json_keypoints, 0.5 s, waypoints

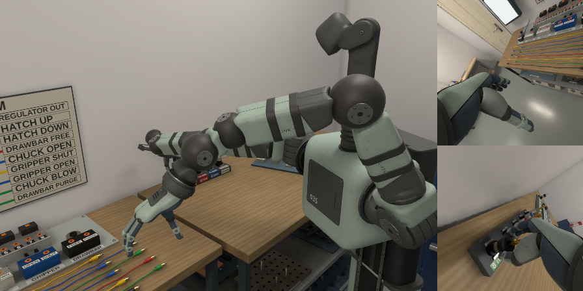R 376 -706 944, 0 2 -100, -81 -58 -1, 26, tips 7 20 104, 20 57 105, 6 59 105, -8 37 47. L 570 72 1155, 0 0 -100, -100 0 0, 81, tips 13 10 103, 18 -89 104, 3 -89 105, -11 -90 102. Base. Camera 644 697 1579, -30 -89 -35, -94 33 -3
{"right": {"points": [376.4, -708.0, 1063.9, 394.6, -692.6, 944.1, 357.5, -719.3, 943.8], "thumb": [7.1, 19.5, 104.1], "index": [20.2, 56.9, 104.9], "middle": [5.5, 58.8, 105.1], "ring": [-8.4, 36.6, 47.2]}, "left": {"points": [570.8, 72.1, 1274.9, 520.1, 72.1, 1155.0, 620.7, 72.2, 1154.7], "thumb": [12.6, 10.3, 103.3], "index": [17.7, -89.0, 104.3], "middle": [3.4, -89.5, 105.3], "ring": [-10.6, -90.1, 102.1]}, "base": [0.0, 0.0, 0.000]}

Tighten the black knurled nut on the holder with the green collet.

{"right": {"points": [376.2, -707.3, 1064.5, 398.2, -689.6, 944.7, 353.7, -721.0, 944.3], "thumb": [6.5, 14.4, 104.1], "index": [20.3, 61.7, 105.0], "middle": [5.6, 64.6, 105.2]}, "left": {"points": [570.6, 72.2, 1274.9, 520.0, 72.2, 1155.1, 620.6, 72.2, 1154.8]}, "base": [-0.1, -0.1, 0.000]}
